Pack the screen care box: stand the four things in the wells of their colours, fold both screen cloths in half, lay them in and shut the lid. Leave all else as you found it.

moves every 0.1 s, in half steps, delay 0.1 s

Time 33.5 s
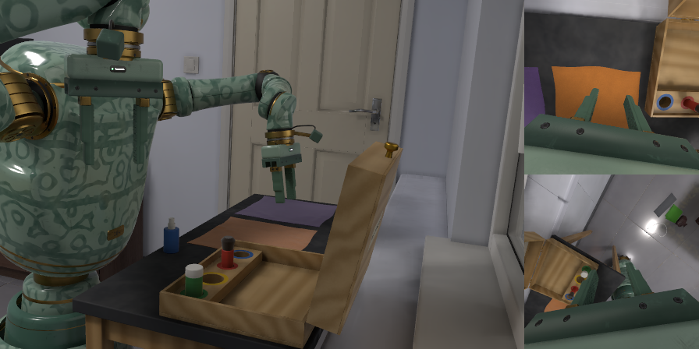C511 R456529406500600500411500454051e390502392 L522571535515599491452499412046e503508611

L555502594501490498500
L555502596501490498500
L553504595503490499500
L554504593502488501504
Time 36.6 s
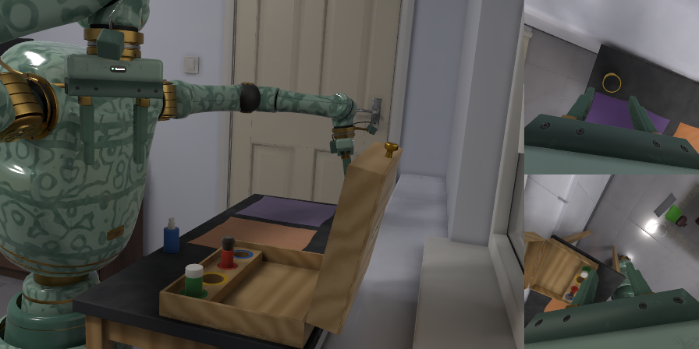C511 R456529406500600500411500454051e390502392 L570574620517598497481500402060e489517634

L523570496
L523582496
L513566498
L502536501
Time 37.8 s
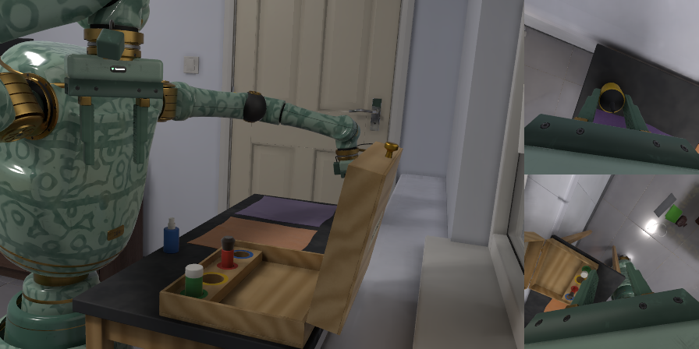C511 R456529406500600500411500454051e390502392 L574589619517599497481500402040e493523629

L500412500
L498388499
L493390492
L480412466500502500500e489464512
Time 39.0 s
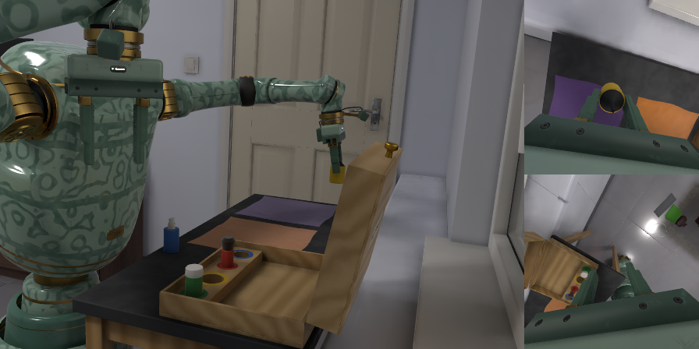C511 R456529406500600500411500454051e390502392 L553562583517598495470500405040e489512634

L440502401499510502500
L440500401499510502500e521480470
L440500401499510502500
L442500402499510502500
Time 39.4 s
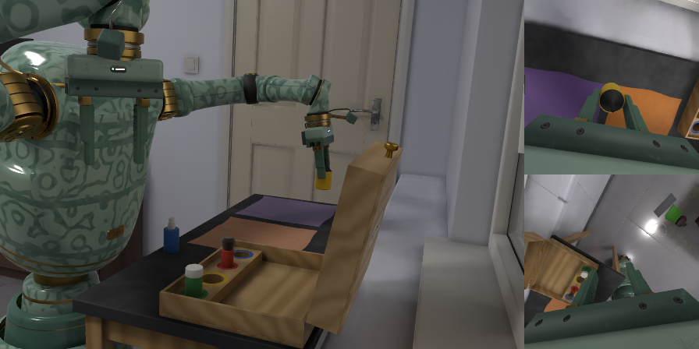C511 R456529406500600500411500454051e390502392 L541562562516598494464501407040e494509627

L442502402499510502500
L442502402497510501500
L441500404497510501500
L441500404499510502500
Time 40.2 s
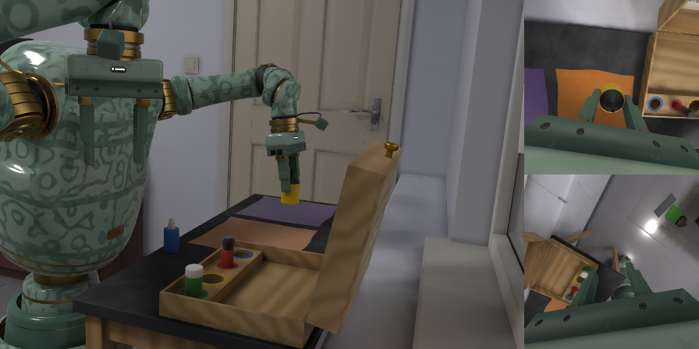C511 R456529406500600500411500454051e390502392 L517563519515599492451501413040e506502598

L443498405499510502500
L443498405497510501500
L443498405498510499500
L443500405498508499500
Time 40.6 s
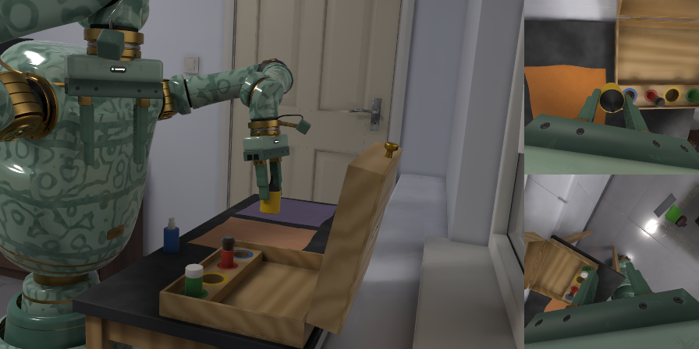C511 R456529406500600500411500454051e390502392 L506563501514599491446500416040e507500578

L444500403498508499500
L445500404497510501500
L445500404499510502500
L445498404498510499500
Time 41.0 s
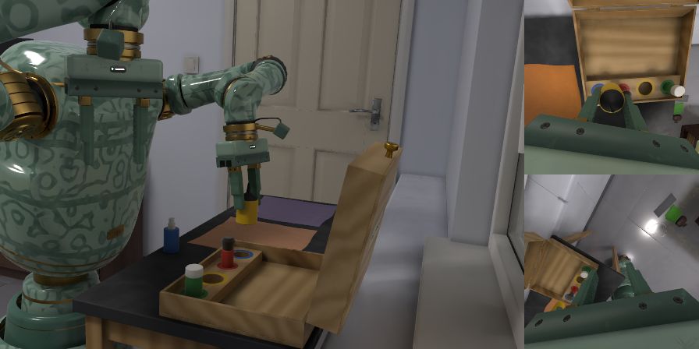C511 R456529406500600500411500454051e390502392 L495564481513599490441500420040e503500557

L445502406498508499500
L451524418498508499500
L461548433498506499500
L478558461497504501500
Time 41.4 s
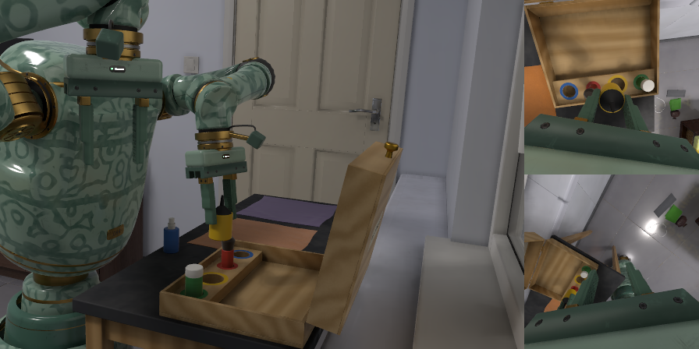C511 R456529406500600500411500454051e390502392 L484571462513599490436500423040e495504539

L492552486
L502536501
L503518504
hold
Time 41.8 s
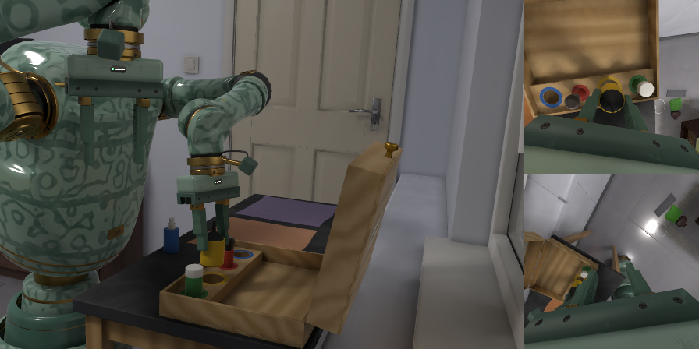C511 R456529406500600500411500454051e390502392 L484577462512599489436499423040e495510537

L500500500
hold
hold
L501518503
L501538503
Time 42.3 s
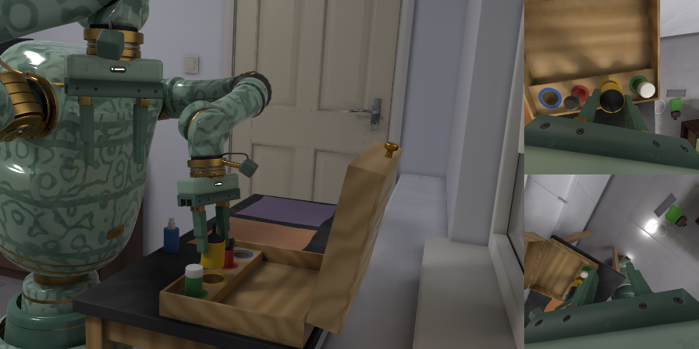C511 R456529406500600500411500454051e390502392 L484579462513599489436500423040e495511537

L501542503
L499534502
L499530502
L499532502500500500510
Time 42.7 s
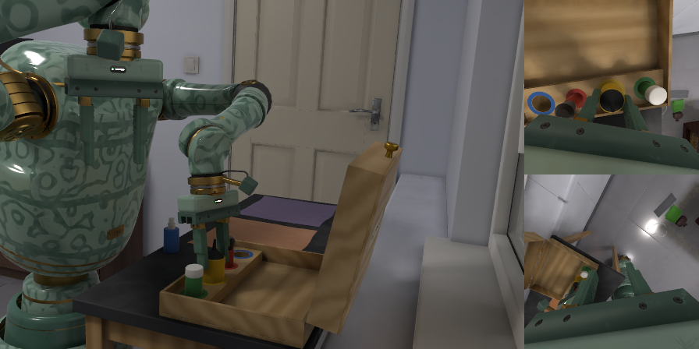C511 R456529406500600500411500454051e390502392 L484587462513599489436500423040e495516536

L500522500
hold
hold
hold
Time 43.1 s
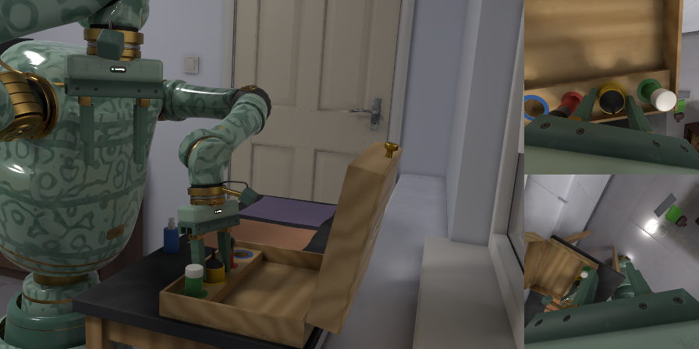C511 R456529406500600500411500454051e390502392 L484590462513599489436500423050e495518536

hold
L500460500
L499420502
L495400509
L486410517501504498500
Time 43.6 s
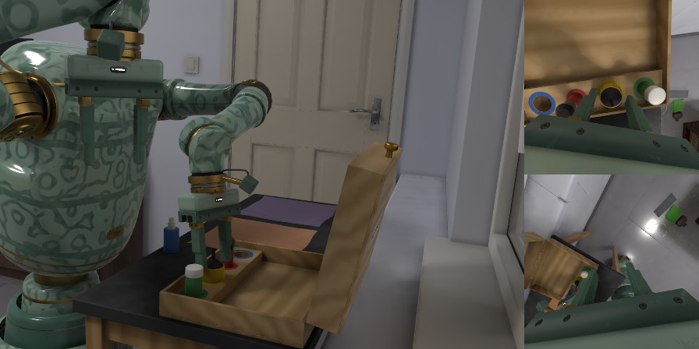C511 R456529406500600500411500454051e390502392 L484579462513599489436499423050e495509538

L467436535501514498500
L449464552500526500503
L437482566500532500500
L431492572500534500500
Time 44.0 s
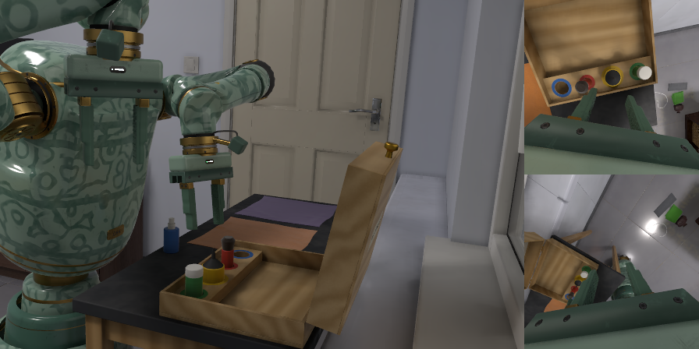C511 R456529406500600500411500454051e390502392 L476568470512598487427500432053e498501545

L427496574502532501500
L433496568502530501500
L457498545502520501500
L483500518
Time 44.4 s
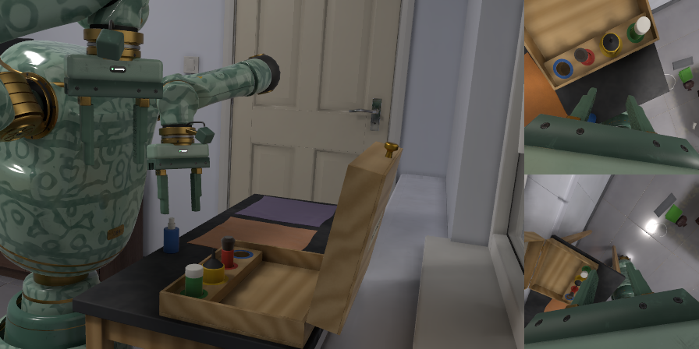C511 R456529406500600500411500454051e390502392 L463567484509598484413500450053e500499550

hold
hold
hold
hold
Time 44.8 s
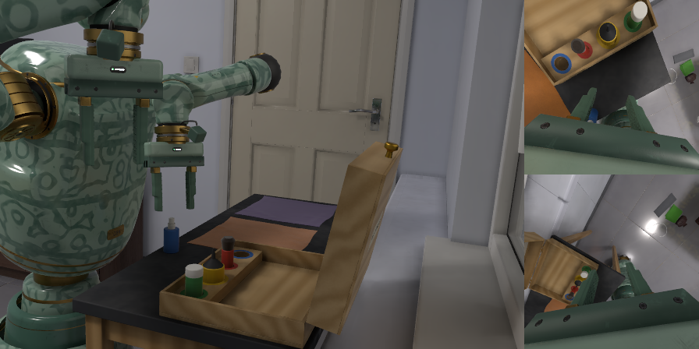C511 R456529406500600500411500454051e390502392 L462567485508599485413500451053e500499550

L499500502
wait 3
B498503500
B491511501
L498498504 B482522501
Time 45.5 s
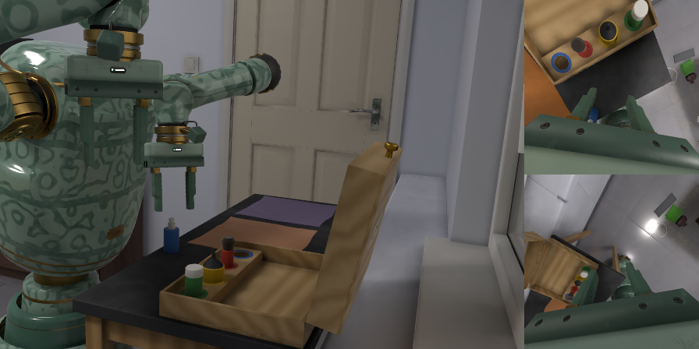C511 R456530407500600500411500454051e389502394 L462567486508599486413500451053e499499553

B475531502
B470537503
B469539503
B472536502
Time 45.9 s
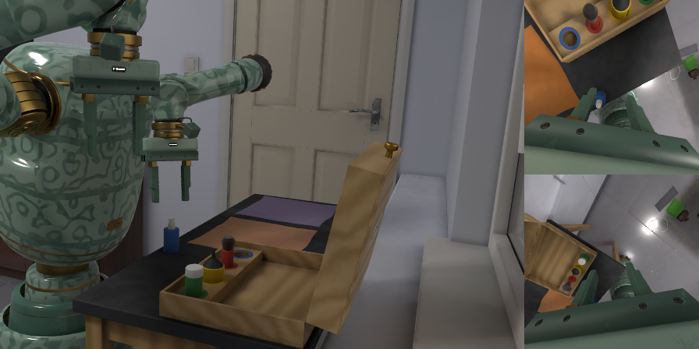C511 R450529426500600500411500454051e385502412 L456567505509599485413500450053e493499571

B477529502
B485518501
hold
hold
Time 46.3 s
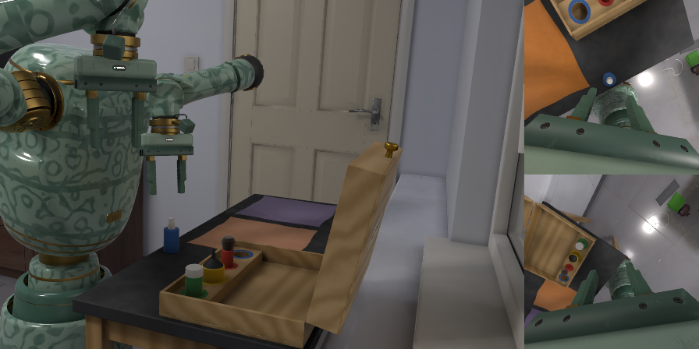C511 R447529437500600500412500453051e381502422 L452567516509598485413500450053e490499582

hold
hold
hold
hold
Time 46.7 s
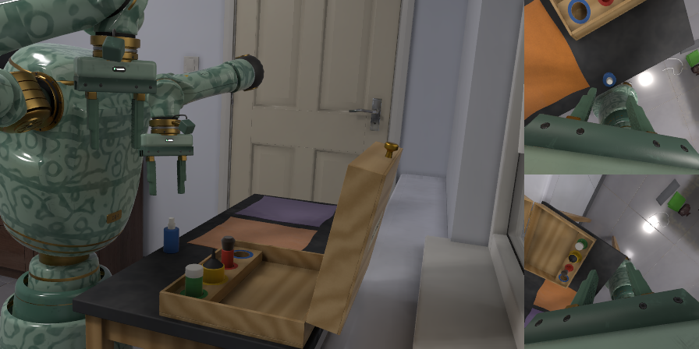C511 R447529437500600500412500453051e382502422 L452567516509598485413500450053e490499582

hold
hold
hold
L506534494
L513568489
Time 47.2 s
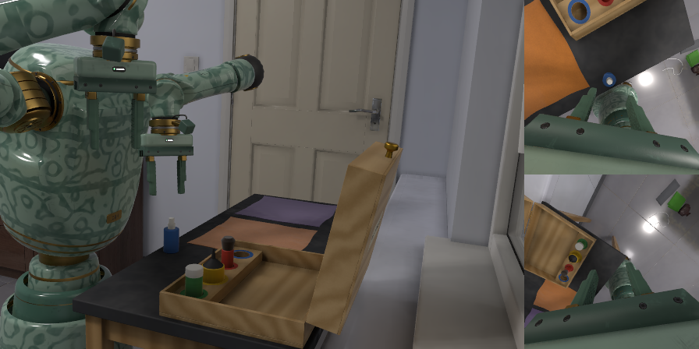C511 R447529437500600500412500453051e382502421 L453567515509598485413500450053e490500581

L517584486
L516580488
L508572493
L504558497
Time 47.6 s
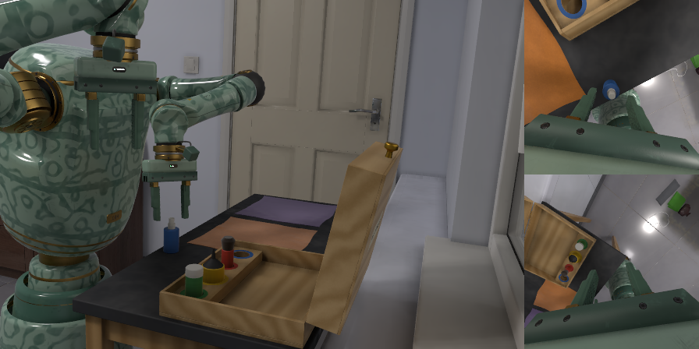C511 R447529436500600500412500453051e382502421 L456584513509599486413500450053e491513578

L500532500
L500512500
hold
L500498500500500500460
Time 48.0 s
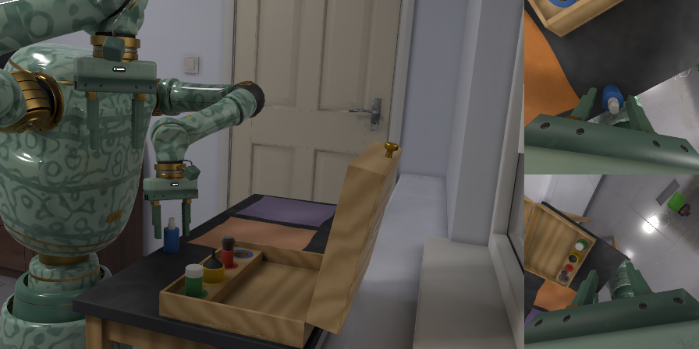C511 R447529436500600500412500453051e382502421 L457591512509599485413500450053e491516578

L499498502500500500460
L499498502500500500460
L500500500500500500490
L500492500500500500490
